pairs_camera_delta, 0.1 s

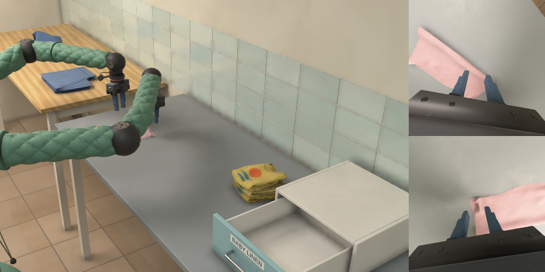R -237 -66 2237, -6 88 48, -85 21 -49, 36. L -389 -135 2299, 2 92 38, 52 -34 79, 37. Base. Camera 1020, 1 -89 -45

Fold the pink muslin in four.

R: position x=+0 y=+3 z=+2 rotation rx=+0.0 ry=-0.3 rz=+0.5 | L: position x=+30 y=+2 z=+16 rotation rx=+0.4 ry=+8.1 rz=+4.1 | base forward=+0 left=+0 turn_left=+0.0
